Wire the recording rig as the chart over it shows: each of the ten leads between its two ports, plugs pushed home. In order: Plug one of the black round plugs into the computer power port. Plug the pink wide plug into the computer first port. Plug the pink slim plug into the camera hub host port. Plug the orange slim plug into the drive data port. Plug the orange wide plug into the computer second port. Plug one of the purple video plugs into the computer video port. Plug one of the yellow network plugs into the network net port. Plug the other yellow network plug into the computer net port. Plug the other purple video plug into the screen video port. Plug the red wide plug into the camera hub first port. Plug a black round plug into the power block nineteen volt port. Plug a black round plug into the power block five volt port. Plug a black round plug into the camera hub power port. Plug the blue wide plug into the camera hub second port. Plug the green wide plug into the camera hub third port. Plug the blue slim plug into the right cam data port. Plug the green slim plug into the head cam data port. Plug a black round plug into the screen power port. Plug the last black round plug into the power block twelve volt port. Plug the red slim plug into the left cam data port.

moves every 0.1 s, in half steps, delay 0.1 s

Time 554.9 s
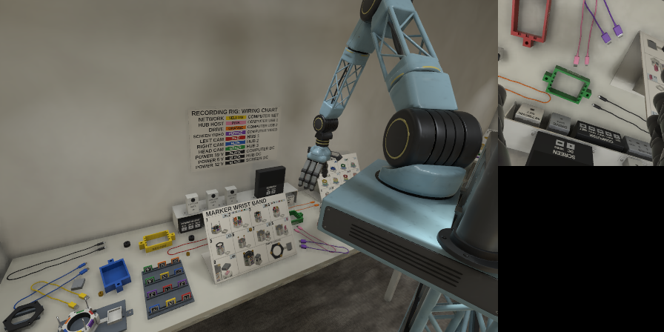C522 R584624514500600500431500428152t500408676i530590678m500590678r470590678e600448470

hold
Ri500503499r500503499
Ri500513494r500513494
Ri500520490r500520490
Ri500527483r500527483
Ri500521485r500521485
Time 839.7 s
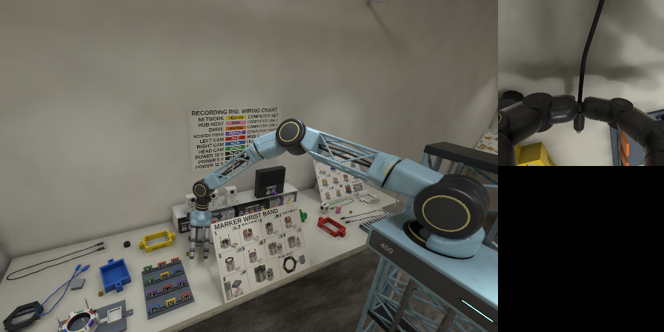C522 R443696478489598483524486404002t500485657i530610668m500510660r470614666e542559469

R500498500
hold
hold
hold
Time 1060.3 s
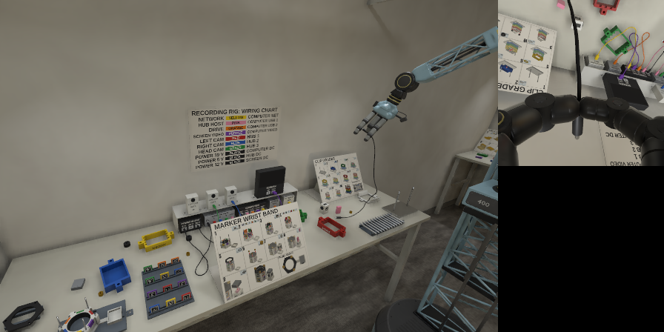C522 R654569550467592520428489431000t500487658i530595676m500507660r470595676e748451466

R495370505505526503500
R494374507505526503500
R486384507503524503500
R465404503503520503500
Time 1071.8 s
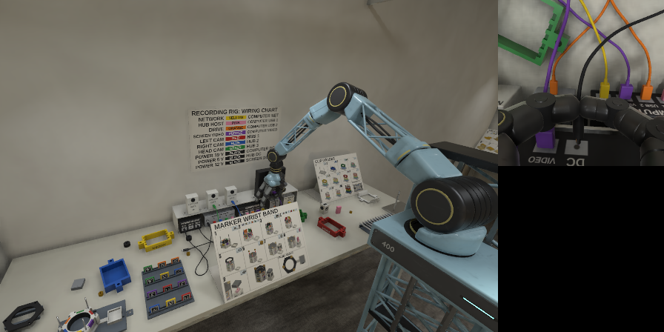C522 R540677555504600505411506455000t500488658i530595676m500507661r470595676e592525490

R505506505506490481500
R503502503505494487500
hold
hold
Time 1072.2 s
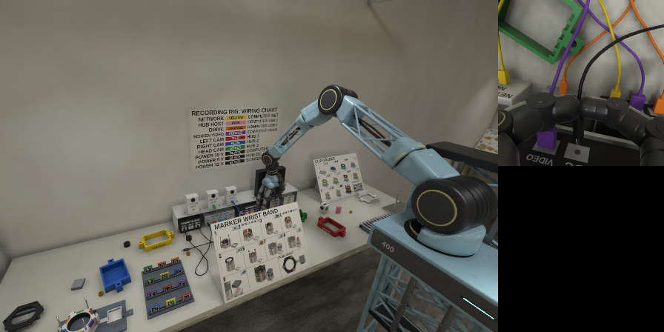C522 R541678556516598509416518450000t500488658i530595676m500507661r470595676e583527488

hold
hold
R498500502
R497500505
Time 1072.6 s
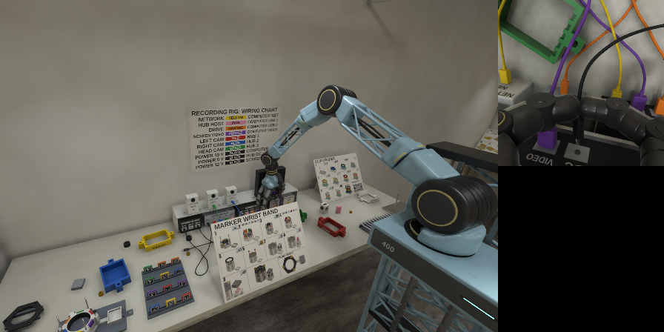C522 R541678556516598510416519450000t500488658i530595676m500507661r470595676e582527487

R496500507
R496498507500498500500
R496498507
hold
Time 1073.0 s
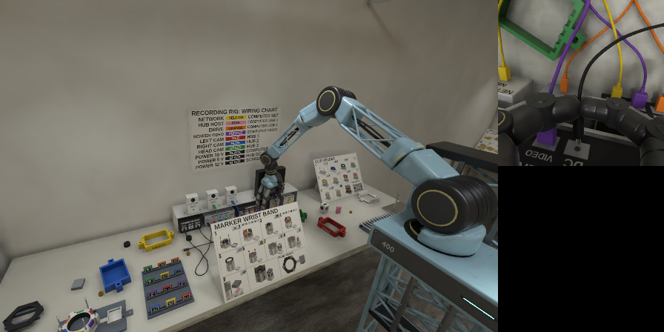C522 R541678557517598510416519450000t500488658i530595676m500507661r470595676e582528488

R500502502
R500500502
R497500503
hold
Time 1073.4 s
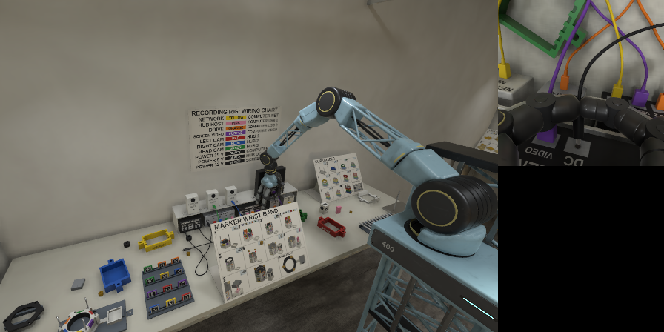C522 R540678558517598510416519449000t500488658i530595676m500507661r470595676e582529488

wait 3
R500498502
hold
hold
R500500502
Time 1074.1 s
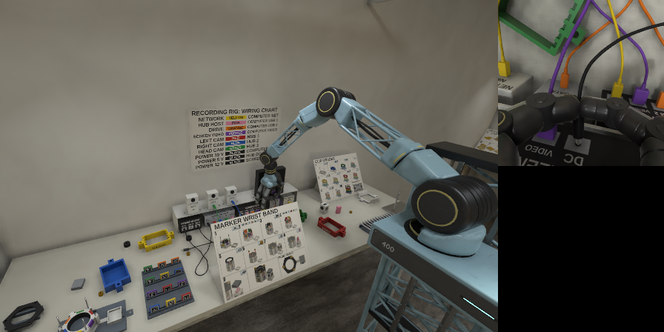C522 R540678559516598510416519449000t500488658i530595676m500507661r470595676e582529488

hold
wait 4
R500500502
hold
hold
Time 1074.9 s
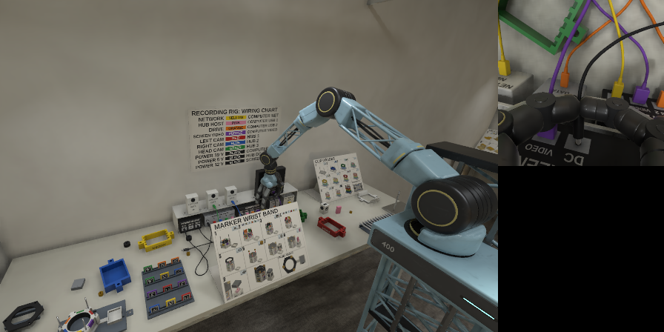C522 R540678559516598511416519449000t500488658i530595676m500507661r470595676e582529488

hold
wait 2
R498498502498500502500t500510494i500501500m500485490r500501500
R495494503501500506500t500513492m500480487
R493490503506498511500m500480486
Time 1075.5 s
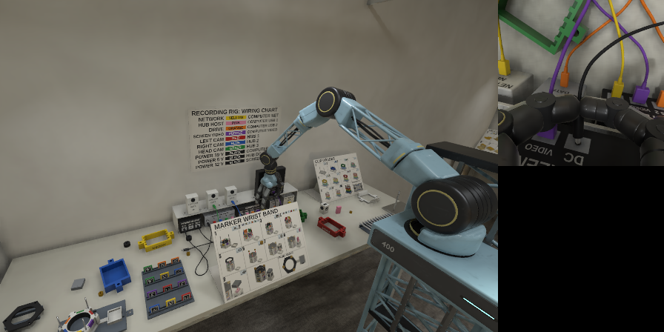C522 R540678559515598511416519449000t500488658i530595676m500507661r470595676e582529488

R491486502507498516500t500513491i500499500m500479485r500499500
R491484502507498516500t500514491
R491488506
R492492507503500505500m500478485
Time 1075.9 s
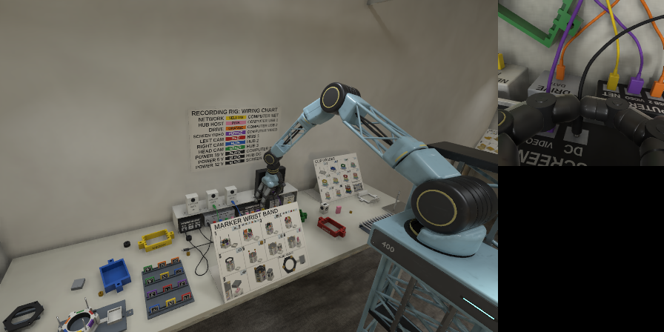C522 R539676559506599515415513449000t500488659i530595676m500507661r470595676e586524488

R492492509
R494492511
R492492510
hold
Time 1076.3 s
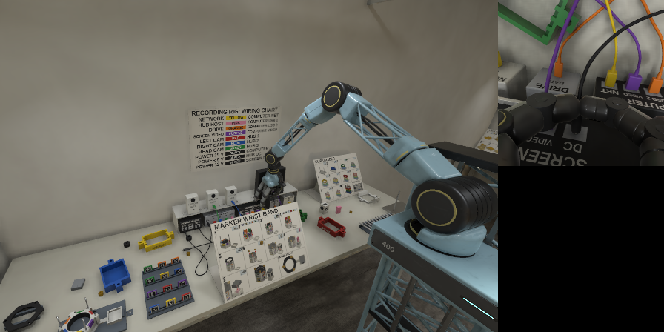C522 R538676560505599516415512449000t500488659i530595676m500507661r470595676e586524488

hold
R494492509
hold
hold
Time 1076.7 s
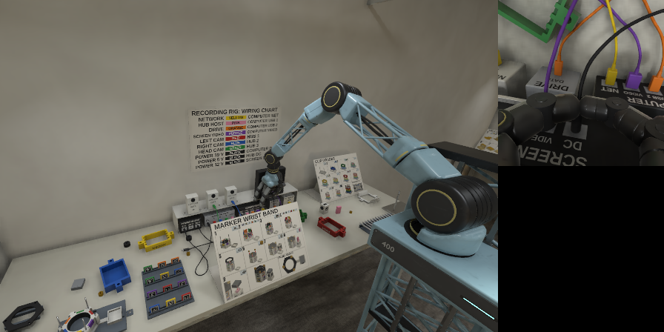C522 R538676560505599516415512449000t500488659i530595676m500507661r470595676e586525488

R494494509
hold
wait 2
R497492503
R498492500
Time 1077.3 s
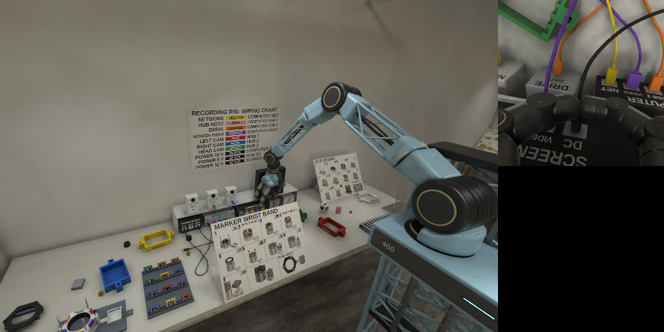C522 R538676560505599516415512449000t500488659i530595676m500507661r470595676e586525488

R500494498t500510493i500508497m500485489r500507496
R501494496t500500497i500520489m500499495r500517491
R501494494t500493499i500522487m500509498r500523487
Rt500492499i500517488m500511499r500519487
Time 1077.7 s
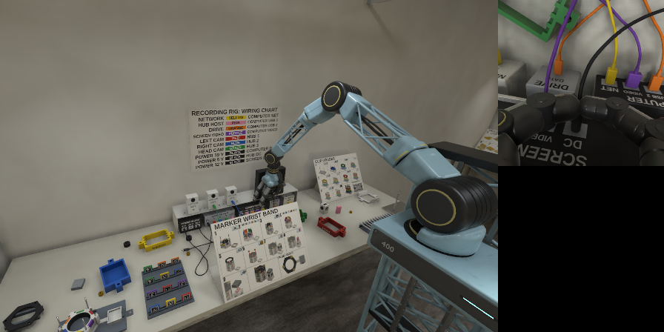C522 R538676560504599516415512449000t500487659i530604672m500507661r470602672e586524488

R503492495i500513490m500511501r500514489
R504484493t500497500m500505501
R504470489
R500462482498496500500t500499500
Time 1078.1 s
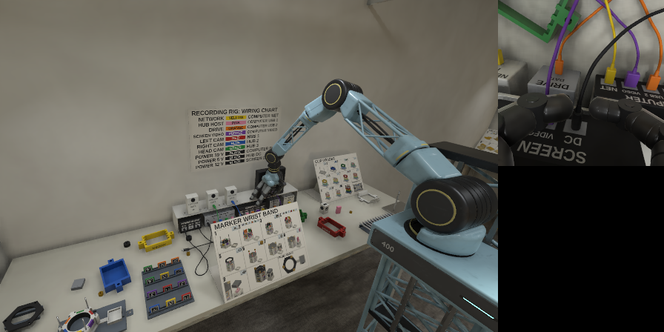C522 R538674559504598517415512449014t500480658i530622659m500518660r470622659e587521486

R477464452495476503500t500496500m500504500
R454470419495454505500t500499500m500501500
R437472403493444505500t500496500m500504500
R427472401491442504500t500496500m500503500
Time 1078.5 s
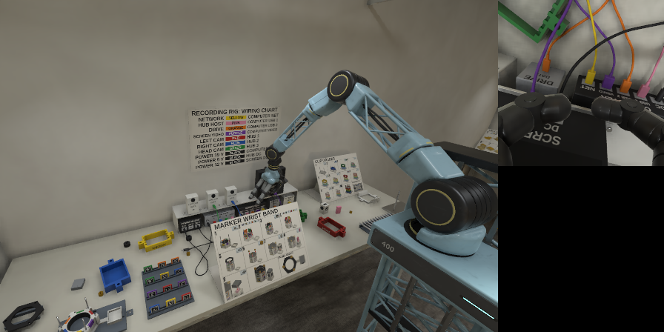C522 R534667549499599515425510435019t500478658i530625657m500520660r470624657e590513483

R421474410489440504500
R415474418489438504500e518506510
R405472429489438504500e510522519
R397472437487438501500e495536522
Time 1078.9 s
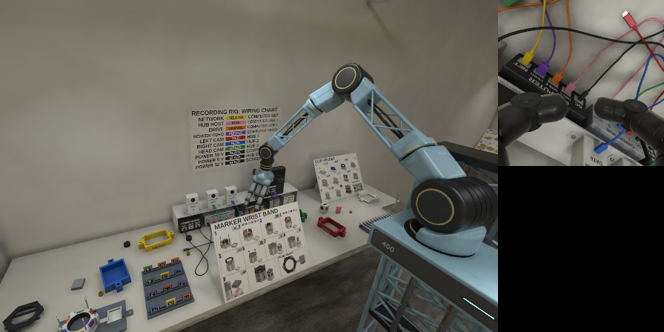C522 R519661531493599508456504411025t500475658i530625657m500523660r470625657e592510482

R390474450488438499500e479552522
R386474459488436499500
R381472473488438497500
R379472484491440496500
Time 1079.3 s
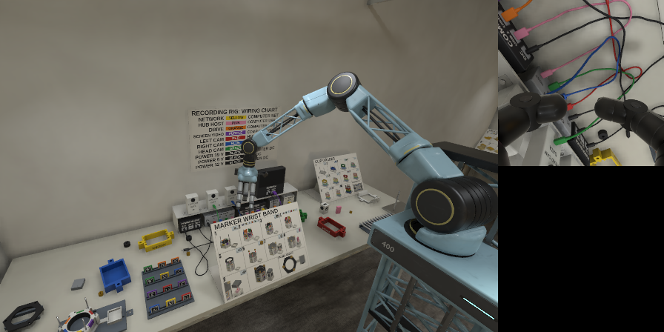C522 R494655517492600495507495400025t500475658i530625657m500523660r470625657e588519486

R388476490493446496500
R397480494493452496500
R421484495495464497500
R458494497
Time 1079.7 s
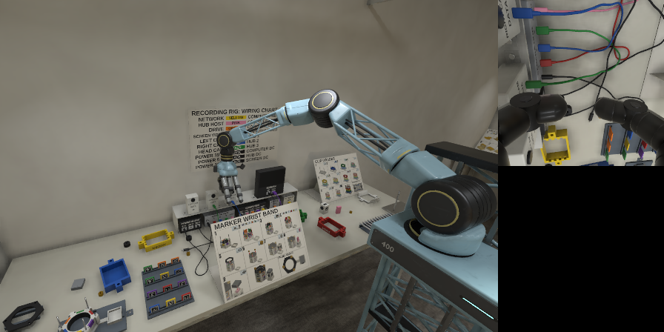C522 R470649515499599486547488412025t500475658i530625657m500523660r470625657e570536485

R490500500502496500500
hold
hold
B502500500
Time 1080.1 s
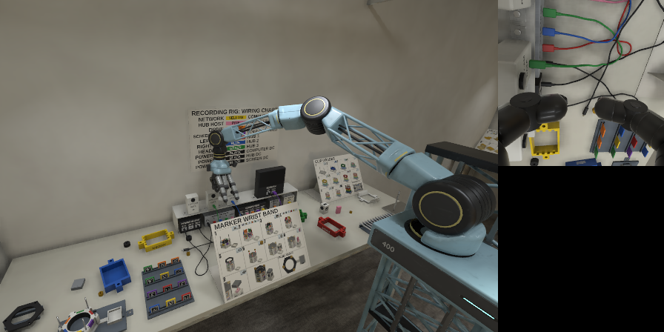C522 R465648514501599485554487417025t500474658i530625657m500523660r470625657e565540483

B510500500
B522500500
B534500500
B545500500
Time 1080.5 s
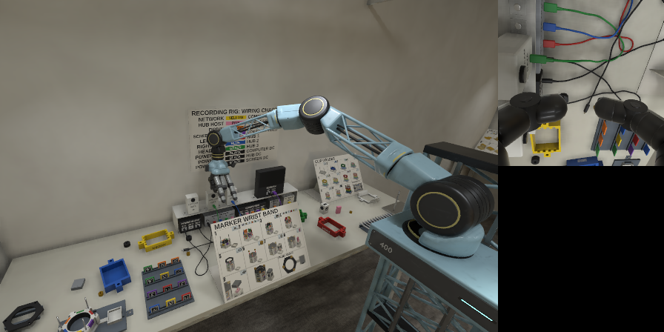C522 R461648513501599485554487417025t500474658i530625657m500523660r470625657e561540481

B553500500
B559500500
B564500500
B566500500
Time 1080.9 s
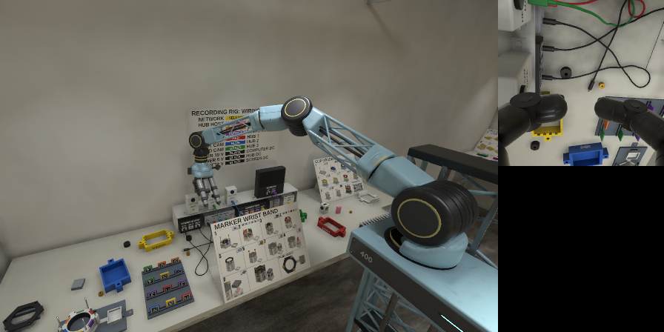C522 R441648502501599485554487417025t500474658i530625657m500523660r470625657e541540471

B565500500
B561500500
B556500500
R502498500 B548500501
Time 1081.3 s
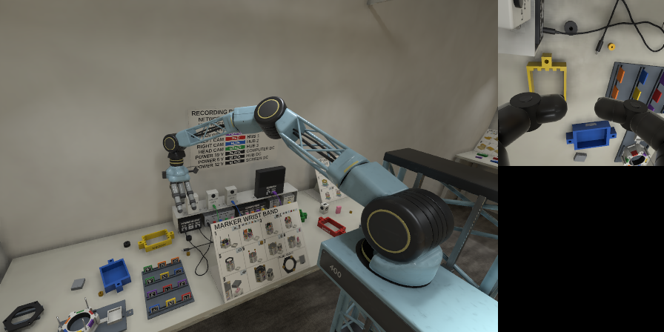C522 R417648490501599485553487417025t500474658i530625657m500523660r470625657e517540458

B538500501
B526500500
B513500500
hold
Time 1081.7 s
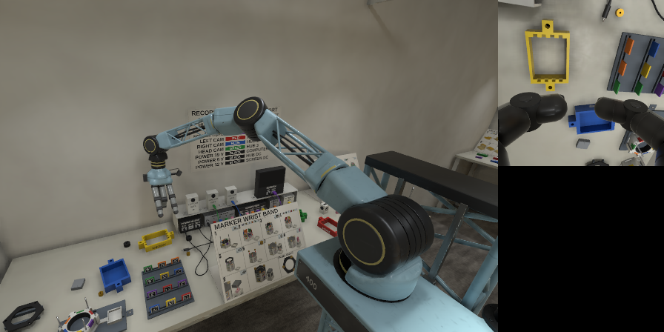C522 R402648482501599485554487417025t500474658i530625657m500523660r470625657e502540450

hold
hold
hold
hold
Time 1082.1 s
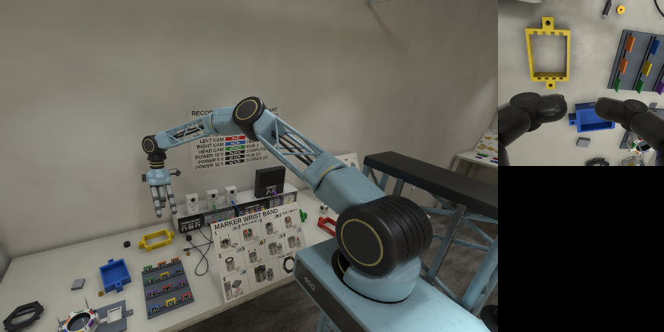C522 R401648481501599485554487417025t500474658i530625657m500523660r470625657e501540450

hold
R498552498
R499606496
R499634496
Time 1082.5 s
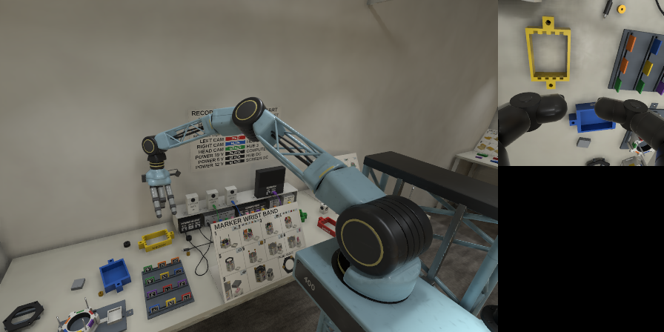C522 R401651481501599485554487417025t500474658i530625657m500523660r470625657e500542450

R502628498500502500500
R501626496e481588504
R495622497
R496578499500500500500
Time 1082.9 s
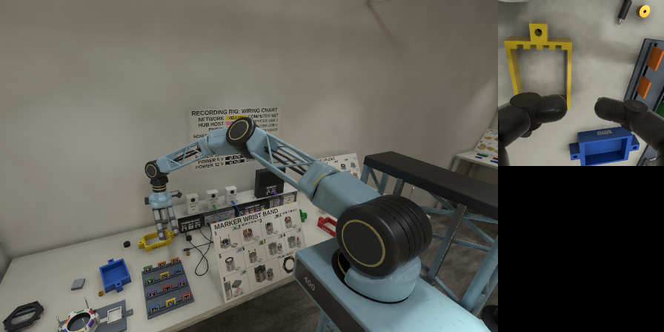C522 R401679480502599484553486416025t500474658i530625657m500523660r470625657e496560451

R500526500
hold
hold
hold
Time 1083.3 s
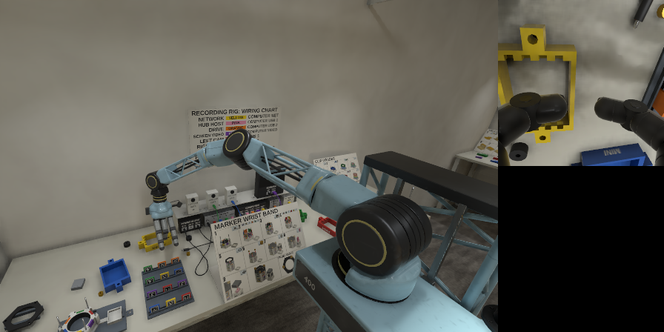C522 R401689480502599484553486416025t500474658i530625657m500523660r470625657e494567450

R500500500
R494510499
R481530494
R475544491
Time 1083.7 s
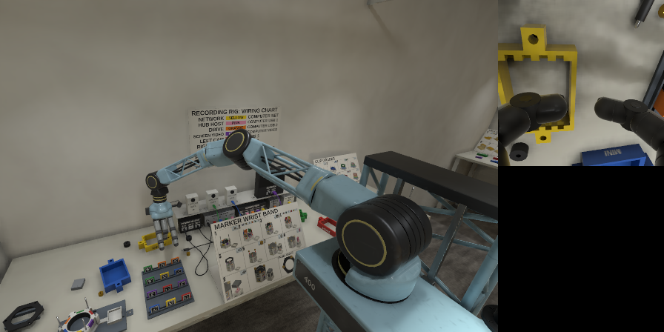C522 R400690480502599484553486416025t500474658i530625657m500523660r470625657e493568450

R479540491
R491532496
R496526499
R500526500
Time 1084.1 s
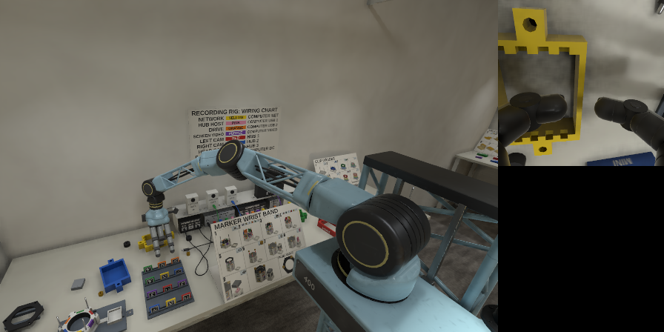C522 R396699479502599484553485416025t500474658i530625657m500523660r470625657e488577446

R500522502
R500516500
R500508500
hold
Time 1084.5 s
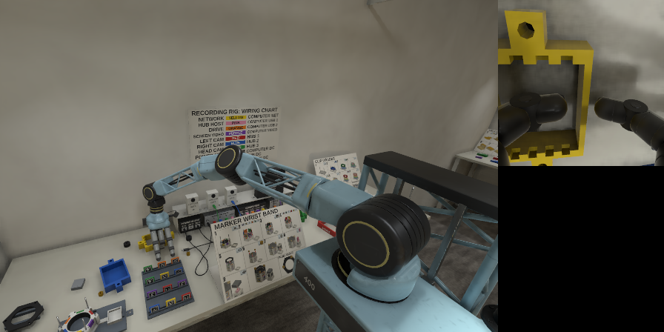C522 R396703479502599484553486416025t500474658i530625657m500523660r470625657e487581445

hold
Rt500505500m500496500
Rt500507500m500495500
Rt500506500m500495500
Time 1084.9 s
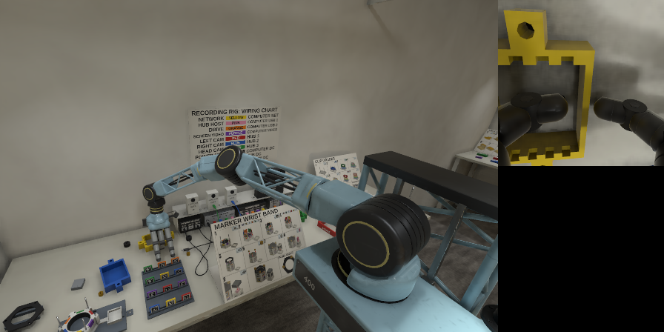C522 R396704479502599484553486416024t500475658i530625657m500523660r470625657e487581445

Rm500495500
R500500498t500503500m500495500
Rm500495500
Rt500503500m500495500
